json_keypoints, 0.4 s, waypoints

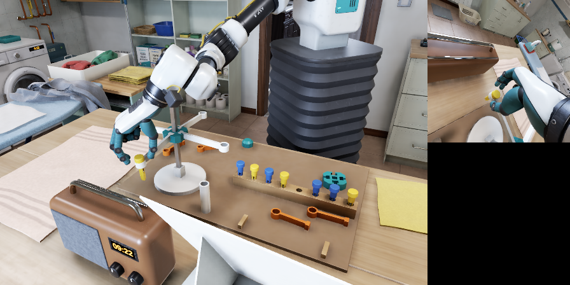R 346 -748 175, -6 0 -100, -9 -100 0, 38, tips 14 20 124, 23 73 125, 6 73 125, -10 41 65, -22 40 59. Base. Camera 996 -769 553, -83 26 -49, 32 95 -4
{"arm": {"points": [352.5, -748.1, 294.9, 348.4, -719.1, 175.0, 343.1, -776.7, 175.2], "thumb": [14.4, 20.2, 124.4], "index": [23.5, 72.9, 125.0], "middle": [6.0, 73.2, 125.4], "ring": [-9.6, 40.7, 65.4], "little": [-21.6, 39.7, 59.1]}, "base": [0.0, 0.0, 0.000]}

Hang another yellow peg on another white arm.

{"arm": {"points": [356.6, -730.8, 331.0, 352.4, -702.0, 211.1, 347.2, -759.3, 211.3], "thumb": [14.5, 20.2, 124.5], "middle": [6.0, 73.5, 125.3], "ring": [-9.6, 40.4, 64.9], "little": [-21.6, 38.6, 59.9]}, "base": [-0.5, -0.5, 0.000]}
